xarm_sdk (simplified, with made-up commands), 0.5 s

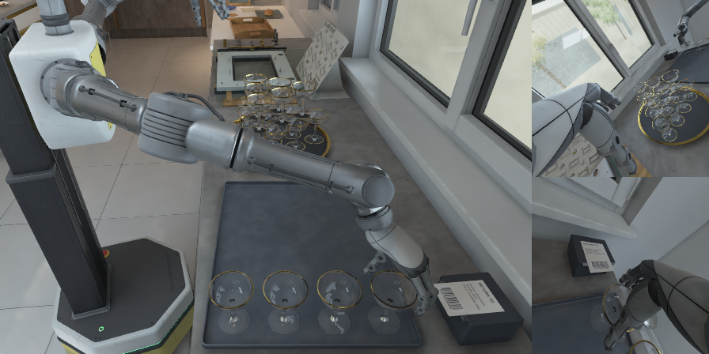R 641 -762 113, 0 0 -100, 48 -88 0, 102, tips 9 -8 133, 25 110 136, 6 110 136, -11 111 131. L 517 346 385, 23 -21 -95, -71 63 -31, 104, tips 9 10 133, 25 -112 135, 6 -113 135, -11 -113 131. Base. Camera 249 -1123 704, 26 77 -58, 95 -32 0
right.set_servo_cartesian([641.1, -762.4, 112.9, 179.8, 0.2, 28.8])
right.set_gripper_position(839)
right.move_thumb(9.0, -8.4, 133.4)
right.move_index(25.1, 109.8, 135.6)
right.move_middle(6.1, 110.5, 135.8)
right.move_ring(-10.8, 110.8, 131.3)
left.set_servo_cartesian([517.1, 346.2, 384.9, -161.9, -0.1, -131.8])
left.set_gripper_position(850)
left.move_thumb(8.8, 9.9, 133.1)
left.move_index(24.9, -112.5, 134.8)
left.move_middle(6.5, -112.6, 135.3)
left.move_ring(-11.3, -113.2, 131.3)
base.move(0.0, 0.0, 0.0)

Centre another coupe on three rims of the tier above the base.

right.set_servo_cartesian([641.1, -762.5, 112.9, 179.8, 0.2, 28.8])
right.set_gripper_position(755)
right.move_thumb(8.8, -7.9, 133.5)
right.move_index(25.0, 99.5, 135.3)
right.move_middle(6.1, 101.7, 135.3)
right.move_ring(-11.4, 100.6, 131.3)
left.set_servo_cartesian([517.2, 346.1, 384.8, -161.9, -0.1, -131.8])
left.move_middle(6.5, -112.5, 135.3)
base.move(0.0, -0.1, 0.0)
